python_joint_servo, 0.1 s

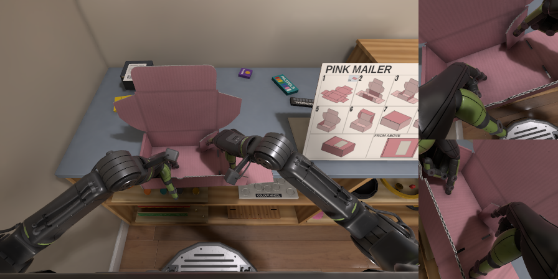R joints 23 30 -44 122 28 -68 16, 413 -35 43, 13 12 -98, 74 65 18, 73, tips 15 -13 123, 15 106 123, 6 44 74, -10 41 66, -21 39 59. L joints 15 39 -41 133 27 -85 72, 345 100 27, -16 -37 -91, -97 -10 21, 68, tips 15 11 123, 16 -101 125, 6 -44 75, -10 -40 66, -21 -39 60. Torso joints 352. Base. Head 0 54. Camera 92 0 571, 59 0 -81, 0 -100 0
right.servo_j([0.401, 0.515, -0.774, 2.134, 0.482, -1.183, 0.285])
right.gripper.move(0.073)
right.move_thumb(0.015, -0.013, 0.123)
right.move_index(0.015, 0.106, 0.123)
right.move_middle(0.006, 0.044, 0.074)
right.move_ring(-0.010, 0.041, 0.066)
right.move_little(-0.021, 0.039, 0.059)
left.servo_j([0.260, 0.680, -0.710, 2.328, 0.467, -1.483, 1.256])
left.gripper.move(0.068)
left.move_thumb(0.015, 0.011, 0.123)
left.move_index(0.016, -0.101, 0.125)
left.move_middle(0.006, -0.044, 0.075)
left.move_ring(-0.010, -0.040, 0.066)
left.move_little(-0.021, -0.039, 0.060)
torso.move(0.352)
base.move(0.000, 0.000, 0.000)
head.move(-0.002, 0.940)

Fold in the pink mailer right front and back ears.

right.servo_j([0.390, 0.489, -0.777, 2.124, 0.432, -1.179, 0.312])
right.gripper.move(0.074)
right.move_index(0.016, 0.109, 0.122)
right.move_ring(-0.010, 0.041, 0.065)
left.servo_j([0.261, 0.673, -0.714, 2.299, 0.503, -1.494, 1.251])
left.gripper.move(0.052)
left.move_thumb(0.015, 0.011, 0.124)
left.move_index(0.014, -0.091, 0.127)
left.move_middle(0.006, -0.043, 0.075)
left.move_little(-0.020, -0.039, 0.059)
head.move(-0.005, 0.939)
